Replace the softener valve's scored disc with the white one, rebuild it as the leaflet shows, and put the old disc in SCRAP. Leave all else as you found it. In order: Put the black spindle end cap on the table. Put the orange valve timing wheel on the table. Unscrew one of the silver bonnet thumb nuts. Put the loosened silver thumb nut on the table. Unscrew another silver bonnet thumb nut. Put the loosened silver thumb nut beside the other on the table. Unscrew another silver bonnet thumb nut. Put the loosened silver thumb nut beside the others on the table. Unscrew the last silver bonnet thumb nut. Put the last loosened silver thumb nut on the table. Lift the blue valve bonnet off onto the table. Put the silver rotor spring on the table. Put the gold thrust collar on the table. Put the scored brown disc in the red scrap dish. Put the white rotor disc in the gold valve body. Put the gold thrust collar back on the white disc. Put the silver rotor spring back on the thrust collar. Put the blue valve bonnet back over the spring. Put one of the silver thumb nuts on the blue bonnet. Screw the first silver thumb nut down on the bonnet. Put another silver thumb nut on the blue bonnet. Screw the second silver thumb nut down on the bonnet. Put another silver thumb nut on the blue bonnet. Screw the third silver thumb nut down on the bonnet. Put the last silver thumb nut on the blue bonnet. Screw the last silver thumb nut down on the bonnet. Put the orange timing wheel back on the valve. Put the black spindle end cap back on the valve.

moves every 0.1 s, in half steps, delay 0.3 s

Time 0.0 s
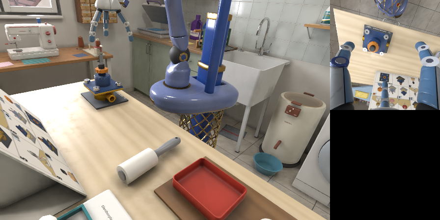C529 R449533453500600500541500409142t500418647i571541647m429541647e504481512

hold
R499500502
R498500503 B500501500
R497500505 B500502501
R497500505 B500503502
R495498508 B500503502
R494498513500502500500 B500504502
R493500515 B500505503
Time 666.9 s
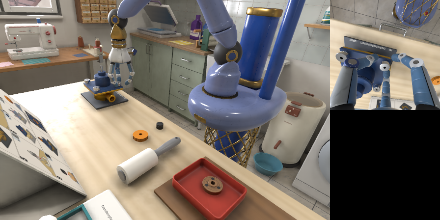C529 R455581460500600500541500409039t500474647i522513647m475518648e521471456

R491500506m507492497
R484500495m508494497
R482500487m505499499
R482500487m500505501
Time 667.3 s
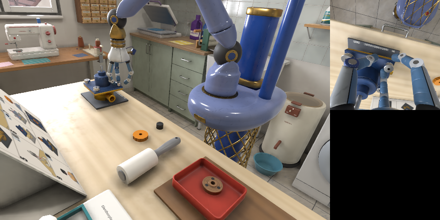C529 R454581463500600500541500409035t500474647i522513647m476508646e520472457

R489500488m498506502
R498498489
R500500488i497500499m498503501
R501500487i495501499
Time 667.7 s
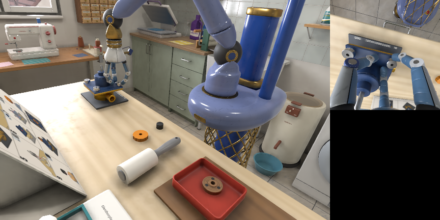C529 R450581460500600500541500409036t500474647i525513647m479510646e518473456

R499500487
R496500488i493502499
R493500489i492502499
R493498489i491502498
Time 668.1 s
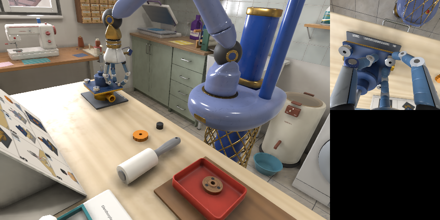C529 R451581458500600500541500409038t500474647i527511647m477513647e518473455

R500498486i490501498
R510500485i490499497
R516500482i493497498
R518498483i501498500
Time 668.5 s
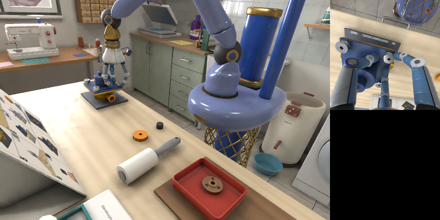C529 R450581455500600500541500409036t500474647i521516647m477513647e518473454

R513500494i504499501
R510500504i505499501
R511500509t500504499
R514500509t500505499
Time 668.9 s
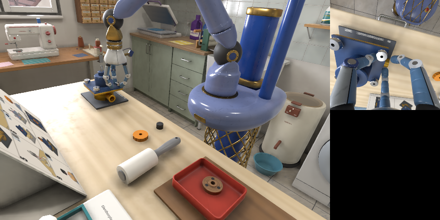C529 R453581453499600500541501409036t500471647i519513646m477513647e520472453

R515502507
R514502504t500506498
R515500502t500507498
R514500500t500508498
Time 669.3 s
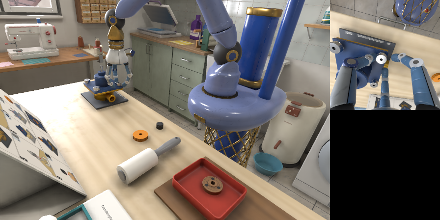C529 R455581455499600500541501409038t500470648i522513646m477513647e521471454

R514500497t500508497
R512500496t500509497
R510500504
R505500515t500510497
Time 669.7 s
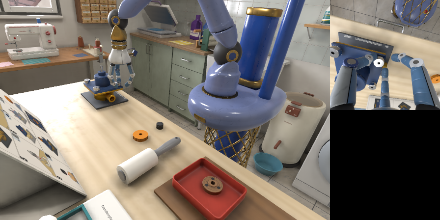C529 R457581455499600500541501409038t500471648i522513646m477513647e523470454

R503500521
R502500523
R498500515t500497501
R491500506t500494502
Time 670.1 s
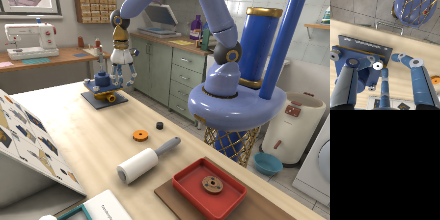C529 R458581458499600500541500409032t500480645i522513646m477513647e524470455

R488500504t500494502m502496499
R488500504
R489500507m501494499
R487500509m501493499
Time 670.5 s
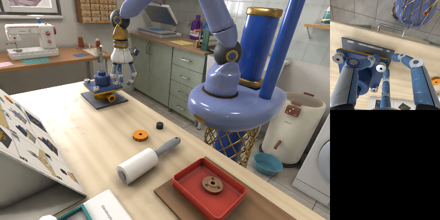C529 R457581459500600500541500409036t500476646i522513646m478518647e523470456

R489500510m501492498
R493500512m502491498
R495500516m503490498
R498500515m505490497
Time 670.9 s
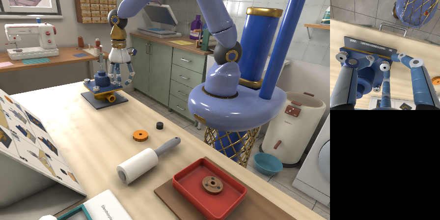C529 R455581460500600500542500409038t500474647i522513646m476518647e521471456

R492500505m507491497
R485500493m508493497
R481500488m506496498
R482498487m501503501
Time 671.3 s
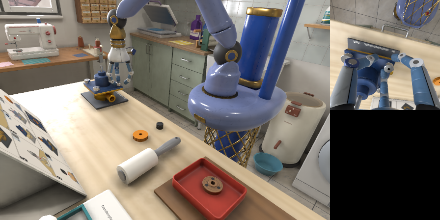C529 R454581462500600500541500409036t500474647i522513646m475509646e520472457

R489498488m498506502
R498498489i499501500m498506502
R500500488i496502500m498504501
R500500488
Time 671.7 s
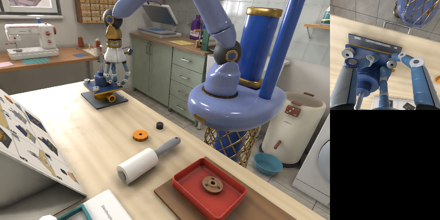C529 R450581460500600500541500409036t500474647i526511647m479510646e518473456

R499500487i494502499
R497500486i493502499
R494500487i492502498
R495500490i491501498
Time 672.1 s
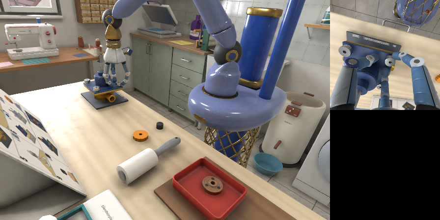C529 R451581458500600500541500409038t500474647i527512648m478513647e518473455

R500500488
R509500486i492497497
R515498484
R517498485i502498500
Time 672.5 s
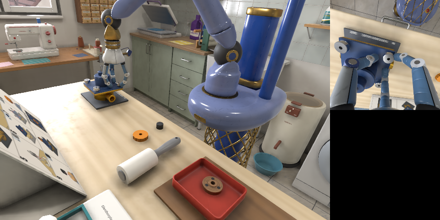C529 R450581455500600500541500409036t500474647i521516647m478513647e518473454

R513500494i504499501
R510502504i505500501
R511502509i503500501
R512500510t500504499
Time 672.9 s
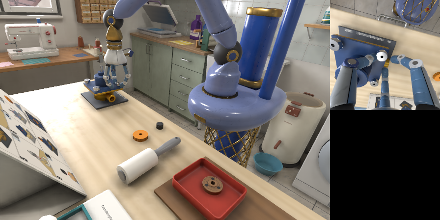C529 R453581453499600500541501409036t500471647i520513646m478513647e520472453

R515500507t500505499
R516500505
R515500502t500506498
R514500500t500507498
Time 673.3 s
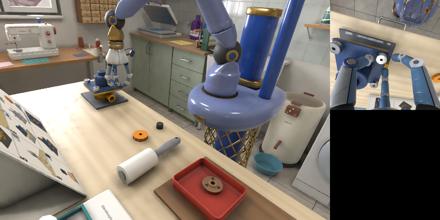C529 R455581455499600500541501409038t500471648i523513646m478513647e521471454

R514500497t500508497
R513500494
Rt500509497
hold
